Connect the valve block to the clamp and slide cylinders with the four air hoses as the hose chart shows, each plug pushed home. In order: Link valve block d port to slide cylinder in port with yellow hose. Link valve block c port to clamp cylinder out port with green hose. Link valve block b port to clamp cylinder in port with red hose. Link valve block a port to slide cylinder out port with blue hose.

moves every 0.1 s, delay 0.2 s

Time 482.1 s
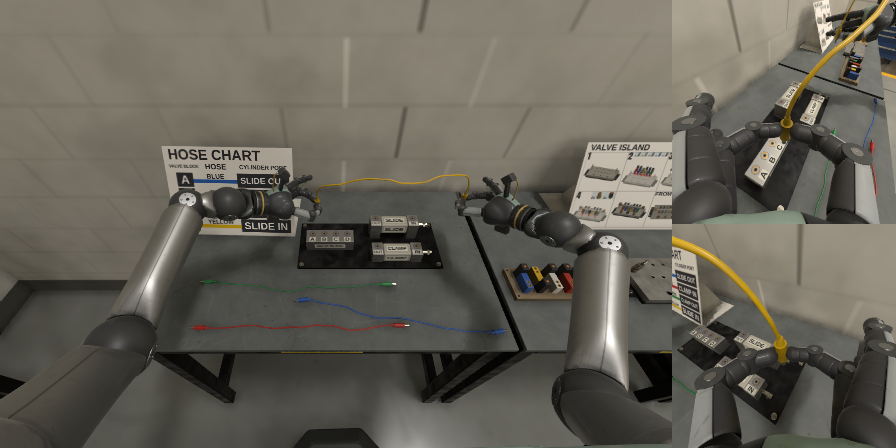C549 R589635390451537579585500553007t500484629i523590639m500509631r477590638e598625266 L489635385583538541545500410006t500515629i523417643m500491630r477418643e417617283

hold
hold
R496501502 L503502500
R492504506 L507506502500501500500
R489507508 L509508503500501499500
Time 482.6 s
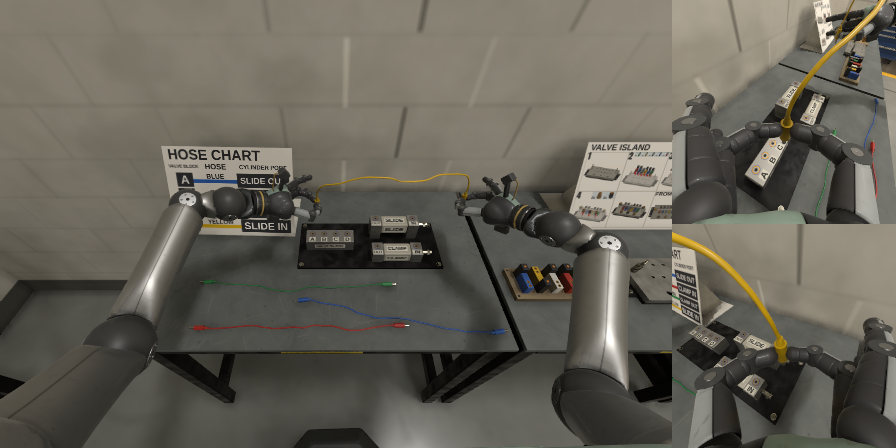C549 R589635390451537579585500553007t500484629i523590639m500509631r477590638e598625266 L489636385583538541545500411006t500515629i523417643m500491630r477418643e417617283

R488508509 L510510504501501499500
R486508510501501500500 L511511504501501499500
R486509511 L512512504500501499500
R484511511501500500500 L512514504500501499500
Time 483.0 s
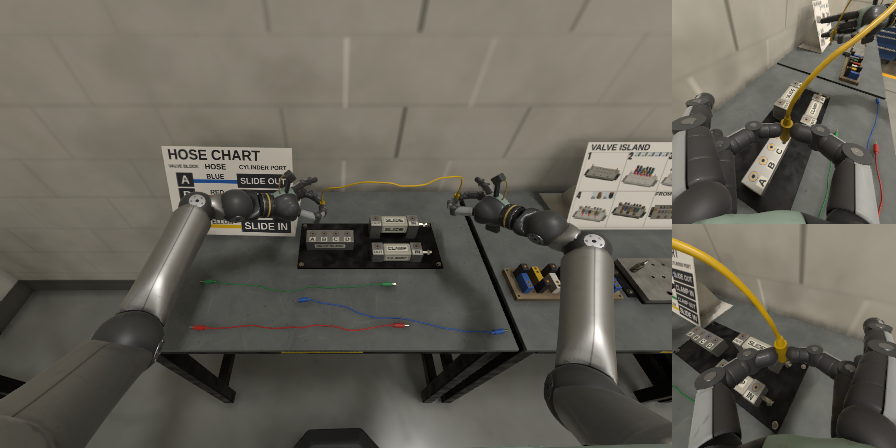C549 R584639393451537578585501553007t500484629i523590639m500509631r477590638e595625268 L493640387584537540543500410006t500515629i523417643m500491630r477418643e420617285

R485513511 L513515504501502499500
R486515511 L512517505501502499500
R486515511 L512518506500501499500
R486515510501500500500 L512518506500501499500
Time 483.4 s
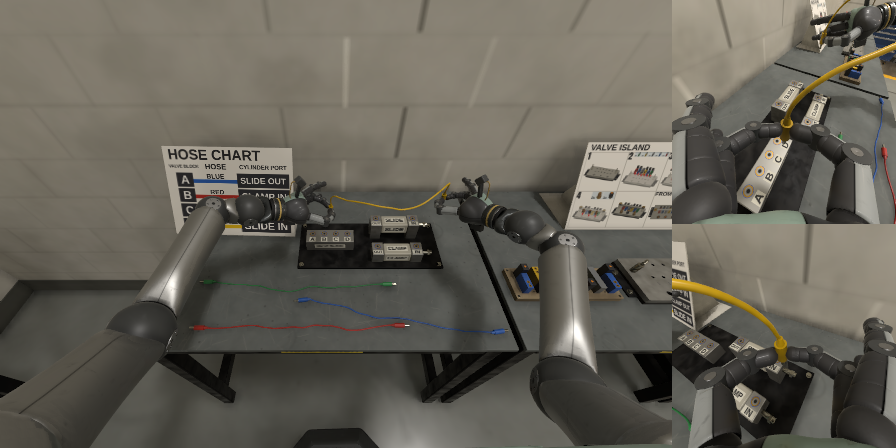C549 R578644399451536579585500553007t500484629i523590639m500509631r477590638e591626271 L499646389585535538541499409006t500515629i523417643m500491630r477418643e425615289

R487515509 L511519505500502499500
R489515508501501500500 L511519504500502499500
R490515507 L511518504500501499500e526465529
R492514506 L509517503500501499500e531463528
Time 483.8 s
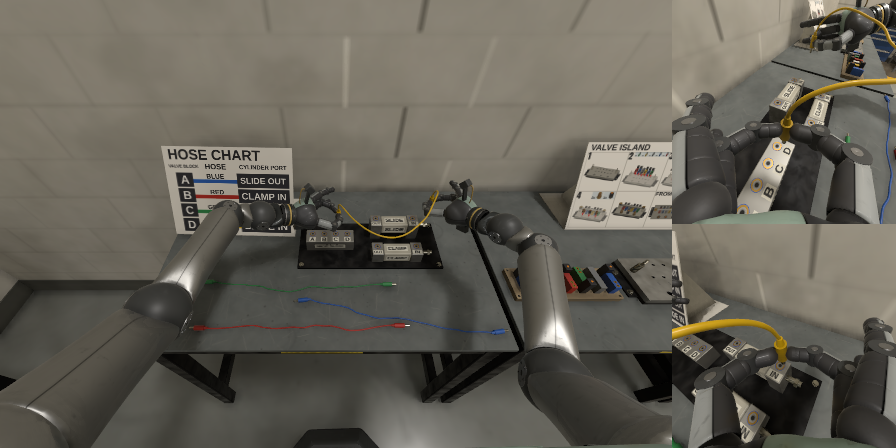C549 R573651404451536579585500553007t500484629i523590639m500509631r477590638e588625274 L504655393587534536538499408006t500515629i523417643m500491630r477418643e431609296

R494511504501500500500 L502512505501500500500
R494510503 L500510504
R494510503 L503511500500500500500
R493512502 L504514499
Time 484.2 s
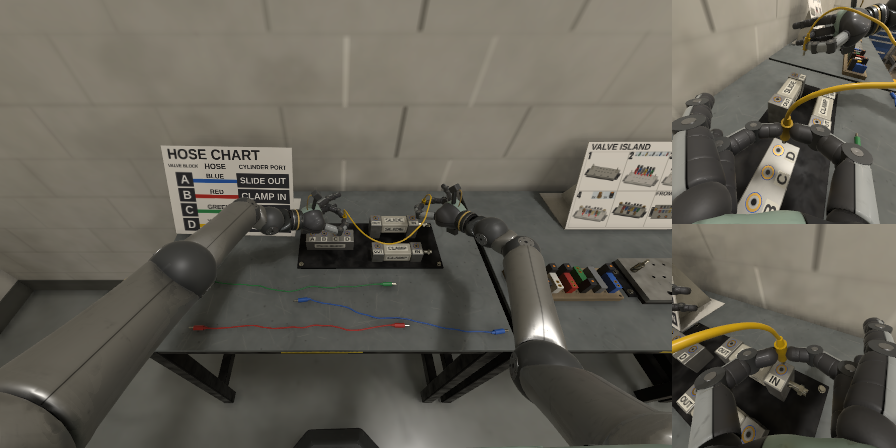C549 R569658407451535580585499553007t500484629i523590639m500509631r477590638e585625277 L508662395588532535537499407006t500515629i523417643m500491630r477418643e443596306

R493512502 L503510498500501499500
R495510502 L503505497
R497507501 L502501496500500500500
L500499496
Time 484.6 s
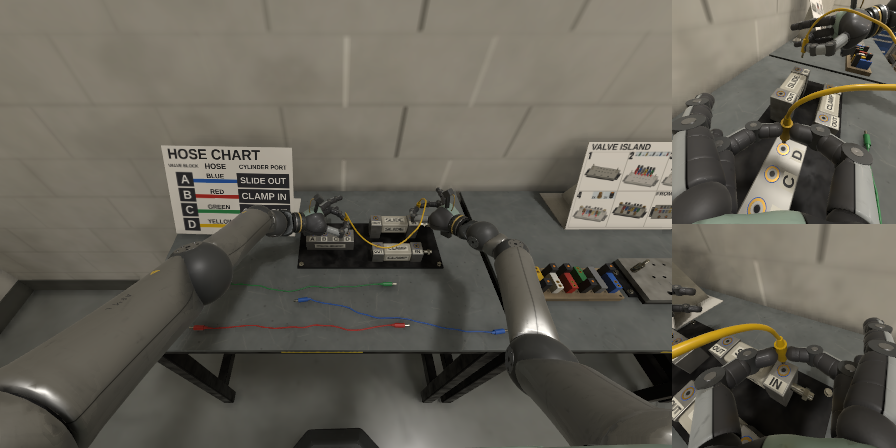C549 R567663409451534580585499553007t500484629i523590639m500509631r477590638e584624279 L510668397589531533536499407006t500515629i523417643m500491630r477418643e449598305

hold
hold
L499497496501500500500
hold
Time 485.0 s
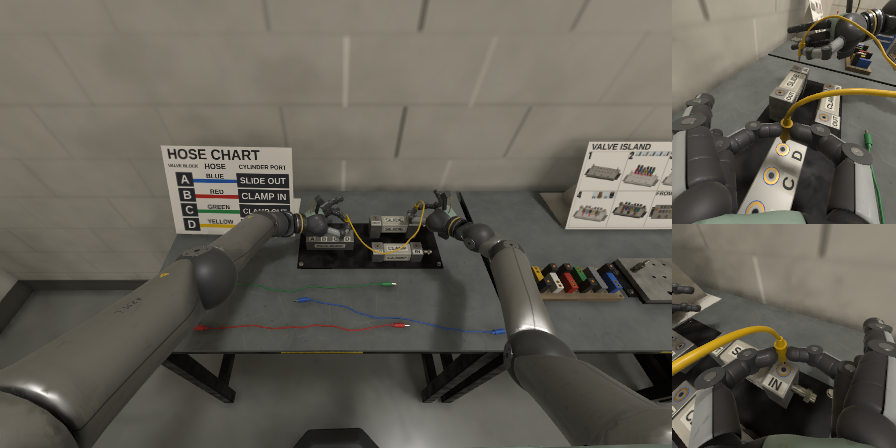C549 R566666409451535580585499553007t500484629i523590639m500509631r477590638e584623280 L510669397589531533535498406006t500515629i523417643m500491630r477418643e450599304

hold
R499497498
R499497498501500501500
hold
